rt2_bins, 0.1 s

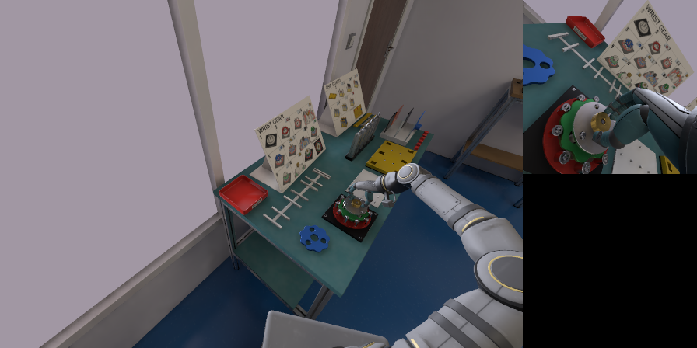R 569 -71 893, -1 -2 -100, 63 77 -2, 35, tips 14 15 104, 18 63 106, 3 62 105. Base. Camera 21 174 1483, 72 15 -68, 20 -98 0

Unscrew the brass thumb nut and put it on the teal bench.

0 127 128 126 128 127 84 139 128 128 128 128 128 128 128 129 128 128 128 128
